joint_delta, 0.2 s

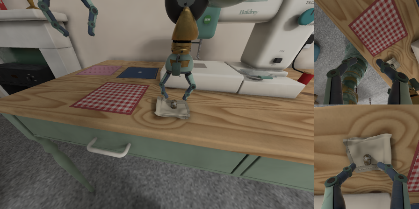R joints 100 17 -107 106 86 -74 0, 357 18 37, 0 0 -100, 0 100 0, 34, tips 0 -23 97, 0 22 97. L joints 121 68 -101 127 -78 92 19, 330 210 171, 0 0 -100, 76 -65 0, 30, tips 0 21 96, 0 -20 97. Torso joints 261. Camera 125 18 166, 81 16 -56, 20 -98 0

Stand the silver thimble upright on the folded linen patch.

R539534530543539468499501t500499500i500500500 L500500500500500500500501t500499501i500500500
